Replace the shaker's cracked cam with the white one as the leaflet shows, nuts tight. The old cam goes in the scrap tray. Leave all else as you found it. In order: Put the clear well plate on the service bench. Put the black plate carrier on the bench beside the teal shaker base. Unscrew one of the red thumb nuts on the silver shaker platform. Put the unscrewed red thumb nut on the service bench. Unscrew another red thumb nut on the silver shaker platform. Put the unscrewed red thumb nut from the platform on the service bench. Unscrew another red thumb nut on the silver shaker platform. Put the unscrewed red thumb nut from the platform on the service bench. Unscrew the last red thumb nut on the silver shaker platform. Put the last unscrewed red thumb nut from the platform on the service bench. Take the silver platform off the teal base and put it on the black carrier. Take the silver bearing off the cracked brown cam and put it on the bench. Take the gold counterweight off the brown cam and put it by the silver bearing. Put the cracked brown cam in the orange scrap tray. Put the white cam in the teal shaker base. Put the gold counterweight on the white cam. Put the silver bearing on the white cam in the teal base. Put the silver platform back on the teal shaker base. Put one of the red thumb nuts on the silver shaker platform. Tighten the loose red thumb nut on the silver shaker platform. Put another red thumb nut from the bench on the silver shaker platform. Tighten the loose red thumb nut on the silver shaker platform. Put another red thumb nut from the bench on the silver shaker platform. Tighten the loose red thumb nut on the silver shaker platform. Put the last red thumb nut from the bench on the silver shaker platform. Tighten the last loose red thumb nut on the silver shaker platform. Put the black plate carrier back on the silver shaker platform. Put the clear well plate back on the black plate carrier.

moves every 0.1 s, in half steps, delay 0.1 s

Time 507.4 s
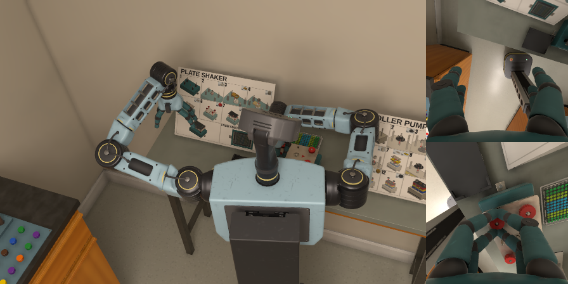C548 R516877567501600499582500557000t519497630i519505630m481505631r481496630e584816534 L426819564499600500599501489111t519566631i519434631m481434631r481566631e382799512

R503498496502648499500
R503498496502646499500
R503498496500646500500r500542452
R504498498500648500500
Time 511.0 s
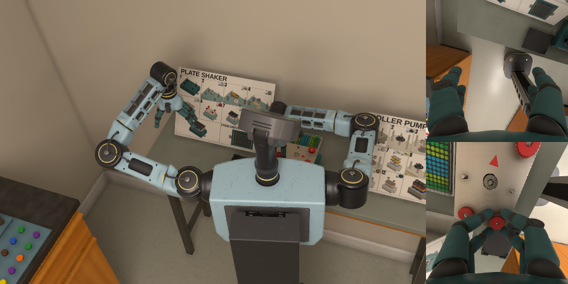C548 R515877567500600499498499400011t519487631i519513631m481513631r481486631e584820534 L426819564499600500599501489111t519566631i519434631m481434631r481566631e382799512

R503500496500354500500
R504498498500354500500
R504498498501354502500
R502498499501354502500
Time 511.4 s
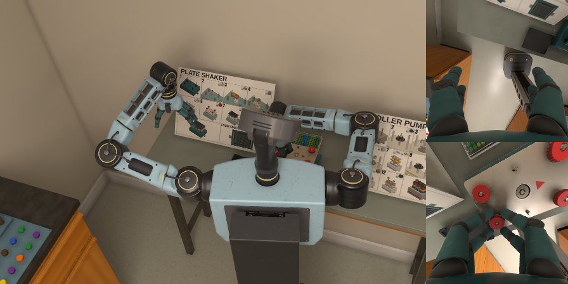C548 R516877567501600499575499433011t519487631i519513631m481513631r481486631e584818534 L426819564499600500599501489111t519566631i519434631m481434631r481566631e382799512

R501498497500354500500
R501500497500354500500
R503500496500354500500
R503500496500354500500
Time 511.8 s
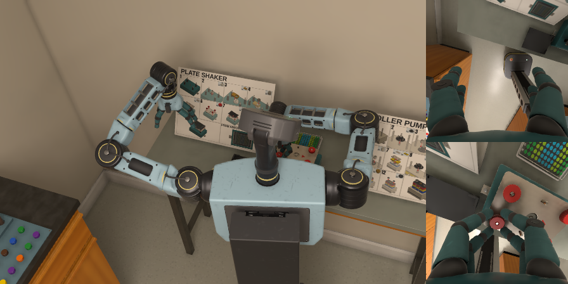C548 R516877567501600500599499513011t519487631i519513631m481513631r481486631e584817534 L426819564499600500599501489111t519566631i519434631m481434631r481566631e382799512

R504498498500354500500
R502498499500354500500
R501498497500354500500
R501500497500354500500
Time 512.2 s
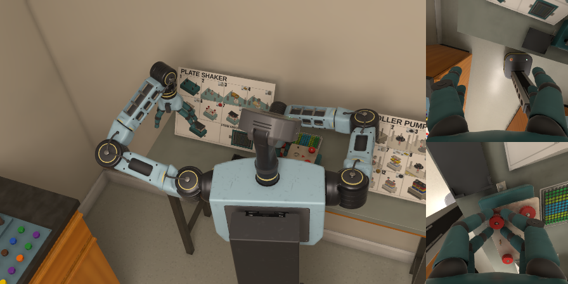C548 R517877568501600500555499584011t519487631i519513631m481513631r481486631e584816535 L426819564499600500599501489111t519566631i519434631m481434631r481566631e382799512

R501500497498354501500
R503498496498354501500
R503498496500354500500
R504498498500354500500
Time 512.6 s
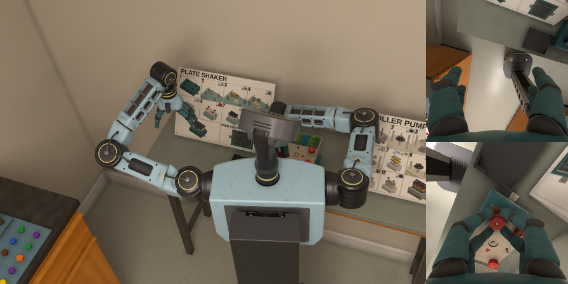C548 R516877568500600500463500593011t519487631i519513631m481513631r481486631e584814535 L426819564499600500599501489111t519566631i519434631m481434631r481566631e382799512

R502498499500378500500e496490502
R502498499500424500500
hold
R501500497
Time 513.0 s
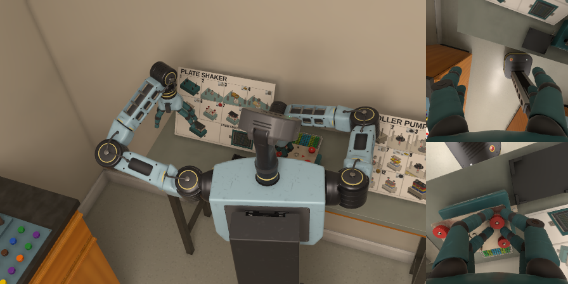C548 R516877569500600501421500561011t519487631i519513631m481513631r481486631e584813535 L426819564499600500599501489111t519566631i519434631m481434631r481566631e382799512

hold
hold
Rt500505500i500495500m500495500r500505500
hold
R501500497500502500500t500505500i500495500m500495500r500505500
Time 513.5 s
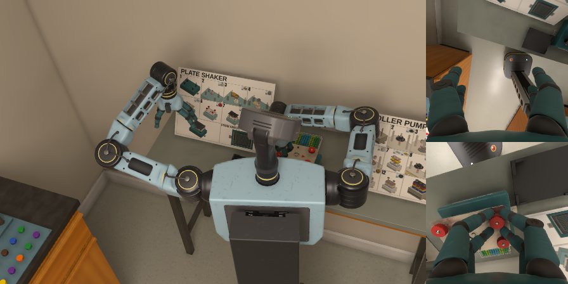C548 R516877568500600501420500560007t519489631i519512631m481512631r481488631e584813535 L426819564499600500599501489111t519566631i519434631m481434631r481566631e382799512

Rt500505500i500495500m500494500r500505500
R501498497500504500500t500505500i500495500m500495500r500505500
R503498496500506500500t500507497i500489495m500489495r500511495
R503498496500520500500t500521488i500469480m500469480r500531480
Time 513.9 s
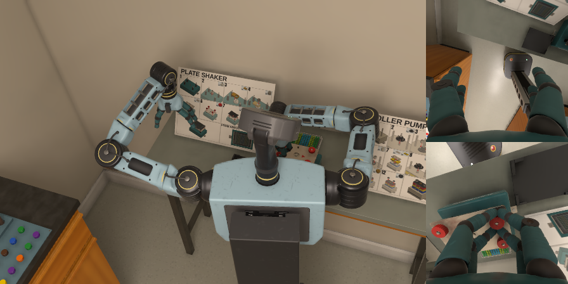C548 R515877568500600501421500561000t519494632i519508632m481507632r481492632e584813535 L426819564499600500599501489111t519566631i519434631m481434631r481566631e382799512

R501500497500538500500t500531477i500456460m500457460r500544461
R501498497500576500500t499533473i500454453m500455453r500545454
R501498497501610502500
R503498496501634502500t499533472i500453449m500454449r500545451
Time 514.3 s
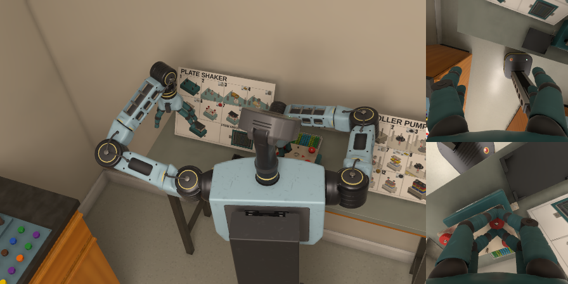C548 R516877569500600500441500581000t519497629i519506631m481505631r481496630e584813535 L426819564499600500599501489111t519566631i519434631m481434631r481566631e382799512

R503498496500644500500t500534471i500453446m500453446r500545448
R501498497500646500500
R501498497500648500500
R500498496502648499500
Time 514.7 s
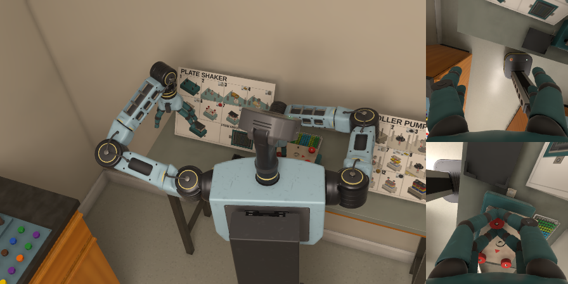C548 R516877568501600500530500595000t519497629i519506631m481504631r481496630e584815535 L426819564499600500599501489111t519566631i519434631m481434631r481566631e382799512

R500498496500648500500
R500498496500648500500t499533471
R501498497500648500500
R501498497502648499500e498500501
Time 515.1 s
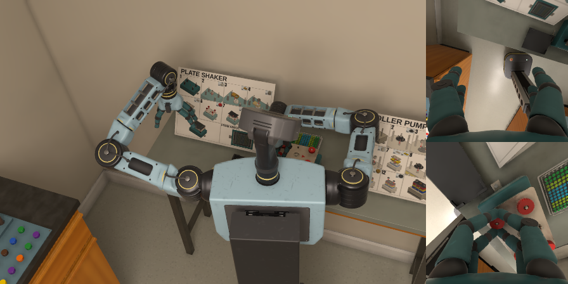C548 R516877567501600499592500538000t519497629i519506631m481505631r481496630e584816534 L426819564499600500599501489111t519566631i519434631m481434631r481566631e382799512

R501498497502646499500
R501498497502646499500
R501498497500648500500
R501498497500648500500
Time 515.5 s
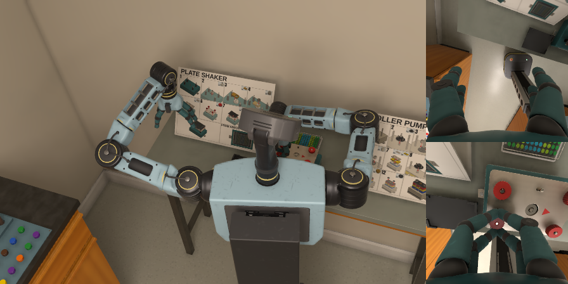C548 R516877567501600499589499455000t519497629i519506631m481505631r481496630e584817534 L426819564499600500599501489111t519566631i519434631m481434631r481566631e382799512

R501500497500648500500
R501500497500648500500
R501498497500648500500
R501498497500648500500
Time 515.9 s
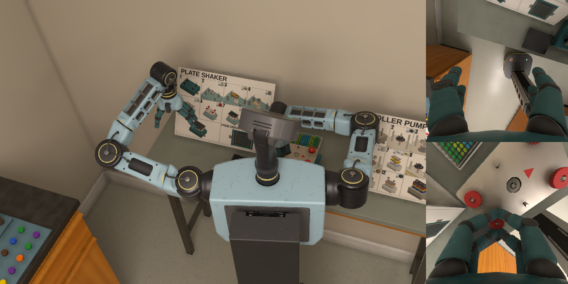C548 R515878567500600499533499406000t519497629i519506631m481504631r481496630e584818534 L426819564499600500599501489111t519566631i519434631m481434631r481566631e382799512

R501498497500648500500
R501500497500648500500
R501498497500646500500
R501498497500646500500
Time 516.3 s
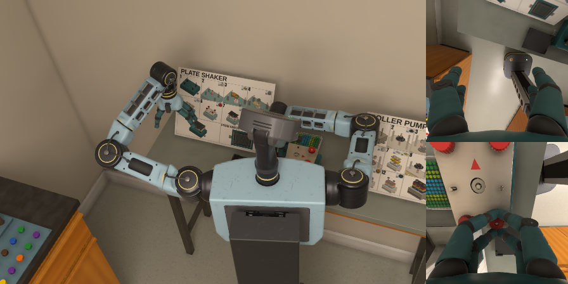C548 R515878567499600500441499419000t519497629i519506631m481504631r481496630e584821534 L426819564499600500599501489111t519566631i519434631m481434631r481566631e382799512

R503500496500648500500
R503500496500648500500
R503500496500640500500
R503500496500600500500
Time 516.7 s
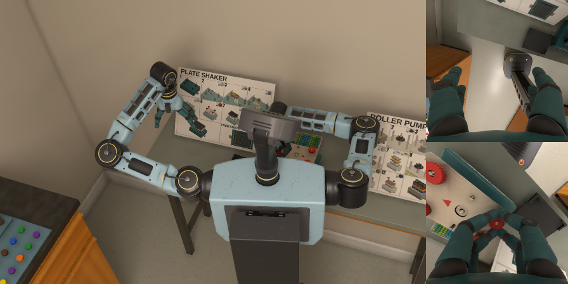C548 R515878568499600500402499482000t519497629i519506631m481504631r481496630e584822533 L426819564499600500599501489111t519566631i519434631m481434631r481566631e382799512

hold
hold
hold
R503498496500500500500t499533472m500454447
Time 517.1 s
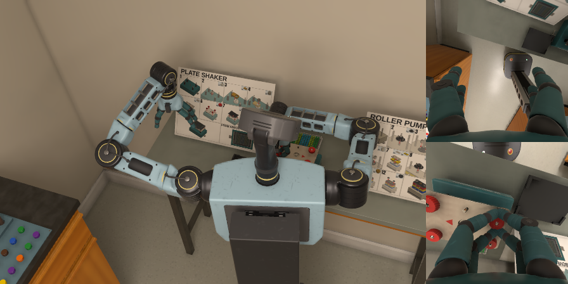C548 R515878568499600500401499515000t519498629i519506631m481504631r481496630e584824533 L426819564499600500599501489111t519566631i519434631m481434631r481566631e382799512

hold
R503498496500498500500t499530476i500455453m500456454r500543455
R503498496500494500500t500516489i500470477m500471477r500528478
R503498496500482500500t500497499i500496496m500497496r500502497
R503498496500466500500t500489502i500508500m500509500r500491501
R503498496500436500500m500508501
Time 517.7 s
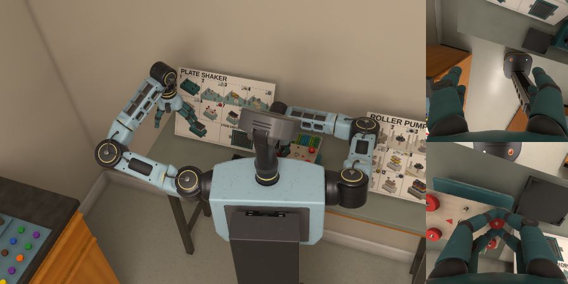C548 R515878568500600500401500512000t519496629i519506630m481505630r481495630e584823533 L426819564499600500599501489111t519566631i519434631m481434631r481566631e382799512

R503498496500400500500
R501500497500374500500r500495501
R499500498500360500500r500498500
R499500498500356500500r500499500
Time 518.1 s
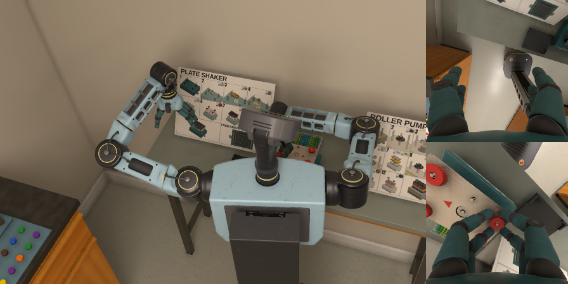C548 R515878568500600500407500463011t519486631i519513631m481513631r481487631e584822533 L426819564499600500599501489111t519566631i519434631m481434631r481566631e382799512

R501500497500354500500
R503498496500354500500
R503498496500352500500e499484503
R504498498501354502500
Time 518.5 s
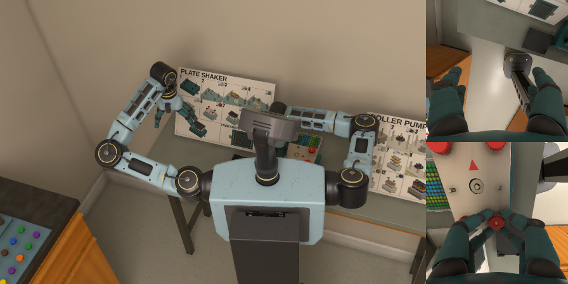C548 R515878567500600499466499406012t519486631i519514631m481513631r481486631e584820534 L426819564499600500599501489111t519566631i519434631m481434631r481566631e382799512

R502498499501354502500
R501500497500354500500
R501500497500354500500
R501498497500354500500
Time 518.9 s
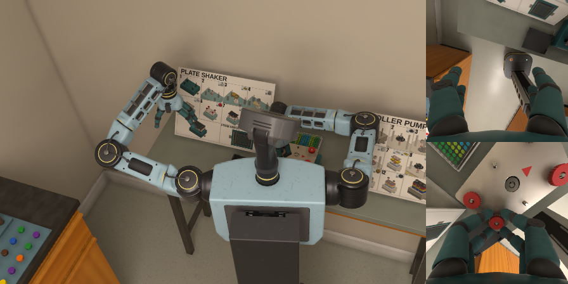C548 R515878567500600499549499413012t519486631i519514631m481513631r481486631e584818534 L426819564499600500599501489111t519566631i519434631m481434631r481566631e382799512

R501498497501354502500
R501498497501354502500
R503498496500354500500
R504498498500354500500
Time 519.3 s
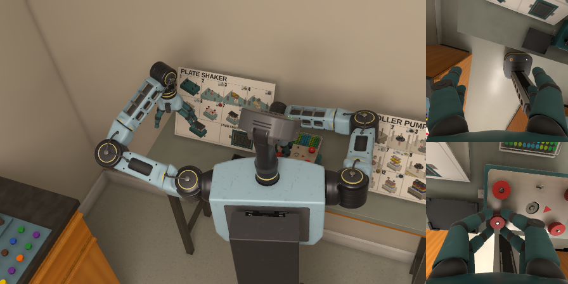C548 R516878567500600499598499481012t519486631i519514631m481513631r481486631e584817534 L426819564499600500599501489111t519566631i519434631m481434631r481566631e382799512

R502498499500354500500
R502500499501354502500
R501500497501354502500
R503500496500354500500
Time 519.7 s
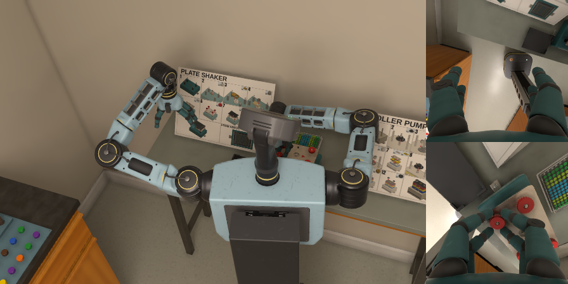C548 R516878567501600500579499562012t519486631i519514631m481513631r481486631e584815535 L426819564499600500599501489111t519566631i519434631m481434631r481566631e382799512

R503498496500354500500
R504498498500354500500
R502498499500354500500
R501498497500354500500
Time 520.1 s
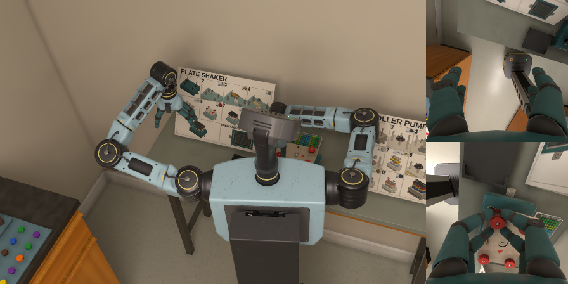C548 R516878568500600501505499600012t519486631i519514631m481513631r481486631e584814535 L426819564499600500599501489111t519566631i519434631m481434631r481566631e382799512

R501498497500354500500
R501500497500378500500
R501500497500424500500
hold
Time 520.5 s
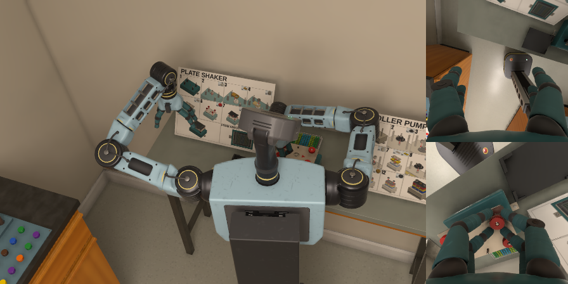C548 R515877568500600501429499571012t519486631i519514631m481513631r481486631e584814535 L426819564499600500599501489111t519566631i519434631m481434631r481566631e382799512

hold
hold
hold
Rt500505500i500495500m500495500r500505500
R504498498
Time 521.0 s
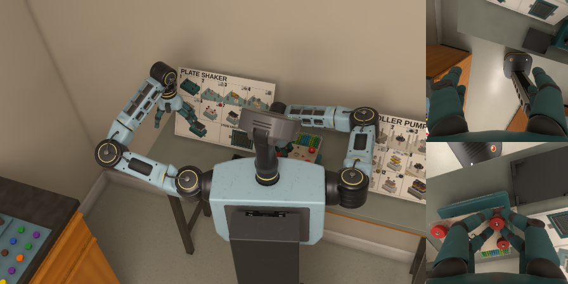C548 R515878568500600501420500560012t519486631i519514631m481513631r481486631e584814535 L426819564499600500599501489111t519566631i519434631m481434631r481566631e382799512

R504500498500502500500t500505500m500495500
Rt500505500i500495500m500494500r500505500
R504500498500504500500t500505500i500495500r500505500
R501498497500506500500i500495500r500505500
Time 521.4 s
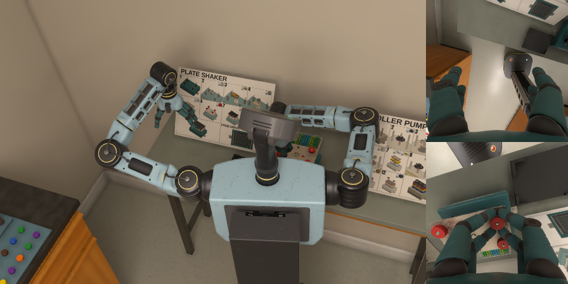C548 R516878568500600501420500560000t519493631i519508631m481508632r481492631e584814535 L426819564499600500599501489111t519566631i519434631m481434631r481566631e382799512

R501498497500520500500t500509495i500485492m500484491r500515492
R501498497500538500500t500519487i500470479m500469478r500529479
R501500497500574500500t499529479i500459465m500458464r500540465
R501498497500610500500t499529480i500459464m500458463r500541464
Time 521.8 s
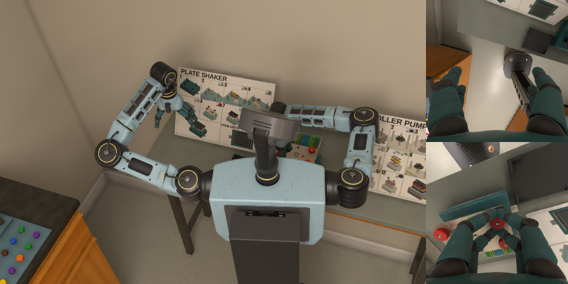C548 R516878568500600500427500568000t519495630i519506631m481505631r481495631e584814535 L426819564499600500599501489111t519566631i519434631m481434631r481566631e382799512

R501498497500634500500t499531476i500457457m500456456r500543458
R501498497500644500500t500532474i500456452m500455451r500543453e500500500
R501498497502646499500t500533472i500455448m500454447r500544450
R501498497502648499500
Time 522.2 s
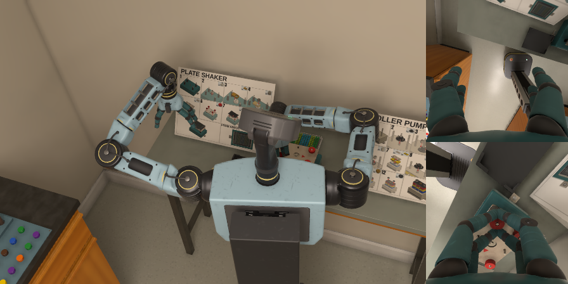C548 R516878568500600500488500599000t519498628i519504630m481503630r481497629e584815535 L426819564499600500599501489111t519566631i519434631m481434631r481566631e382799512

R501498497502648499500
R501498497501648502500m500454446
R504498498501648502500i500454447
R504498498500648500500m500455447
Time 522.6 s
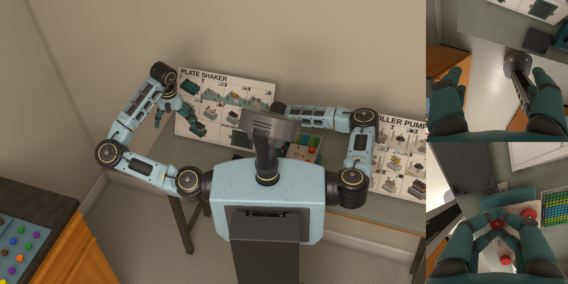C548 R516878568501600500568499574000t519498628i519505631m481503630r481498629e584815535 L426819564499600500599501489111t519566631i519434631m481434631r481566631e382799512

R504498498500648500500t499529475m500454445r500542453
R504498498500648500500m500453445
R504498498502648499500
R504498498500648500500m500453444
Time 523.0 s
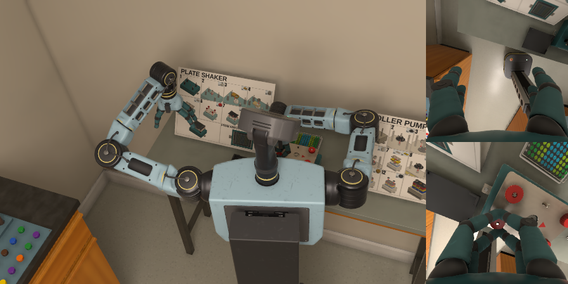C548 R516878567500600499599500485000t520501627i519505631m481505632r481500628e584817534 L425819564499600500599501489111t519566631i519434631m481434631r481566631e382799512

R504498498500648500500
R504498498500648500500
R504500498500646500500i500453446
R501500497500646500500m500452443
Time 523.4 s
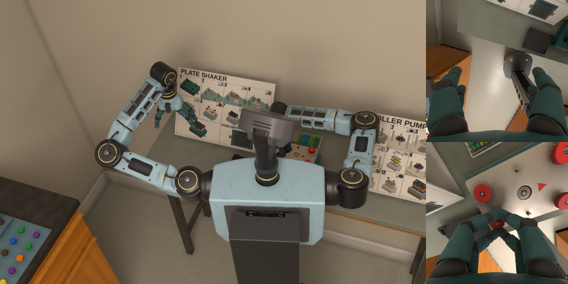C548 R516878567500600499562500421000t520501627i519506631m481505632r481500628e585818534 L426819564499600500599501489111t519566631i519434631m481434631r481566631e382799512

R503500496500646500500e496502502
R503500496500648500500i500453445
R503500496500648500500
R503500496500648500500m500451442
